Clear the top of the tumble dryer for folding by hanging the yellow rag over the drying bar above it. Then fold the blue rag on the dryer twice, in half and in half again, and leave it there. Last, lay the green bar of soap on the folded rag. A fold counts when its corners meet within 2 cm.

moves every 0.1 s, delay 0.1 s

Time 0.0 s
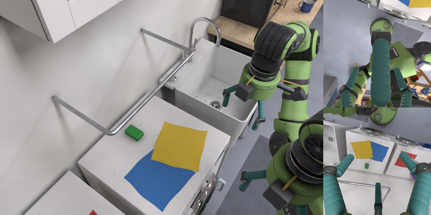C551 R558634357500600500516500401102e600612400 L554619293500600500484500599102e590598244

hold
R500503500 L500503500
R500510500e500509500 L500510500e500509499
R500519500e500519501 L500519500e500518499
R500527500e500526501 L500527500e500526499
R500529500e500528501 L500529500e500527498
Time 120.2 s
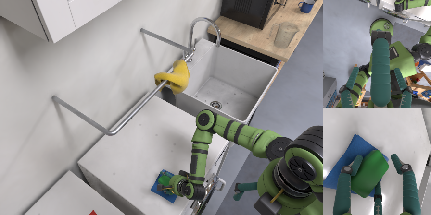C551 R506784372453572551452430554070e549708401 L554633293500600500484500599102e592611246

hold
hold
hold
R501502500501500499527
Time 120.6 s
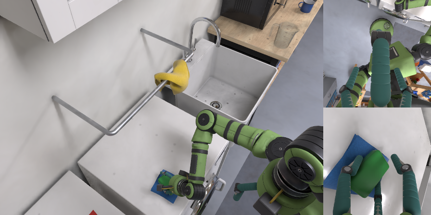C551 R506784372453572551452430554070e549708401 L554633293500600500484500599102e592611246

hold
hold
hold
R504492497
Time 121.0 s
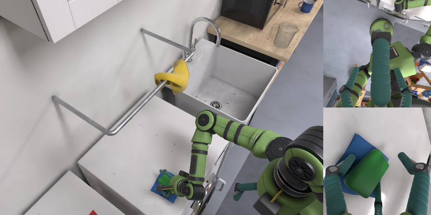C551 R506784372453572551452430553097e549708401 L554633293500600500484500599102e592611246

R509479491
R513466486
R515460483e494488499
R515458484498501499500
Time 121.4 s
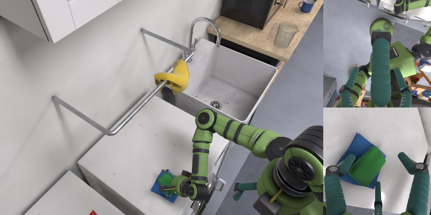C551 R509777369453572551452431553097e549707402 L554633293500600500484500599102e592611246

R516458485495501495500
R516457487491501492500
R516456487488500489500
R515456488486500487500
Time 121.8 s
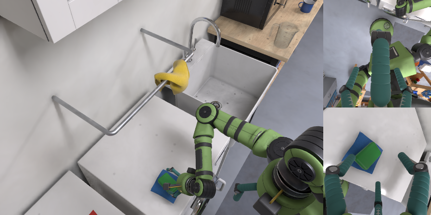C551 R515762364458578546448437558097e548701403 L554633293500600500484500599102e591612246

R515455488485500486500
R512463490488500489500
R508478494492500493500
R503492497497500497500
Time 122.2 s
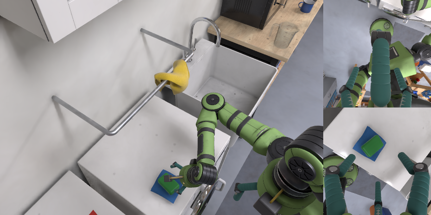C551 R520747360470590533440456567097e552692409 L554633293500600500484500599102e591612246

R500499500
hold
hold
hold
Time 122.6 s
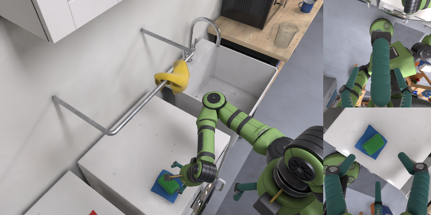C551 R520747359471591531440458567097e552691409 L554633293500600500484500599102e591612246

hold
hold
hold
hold
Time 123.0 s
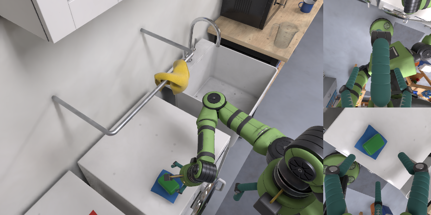C551 R520747359471590531440457567097e552691409 L554633293500600500484500599102e592612246

hold
hold
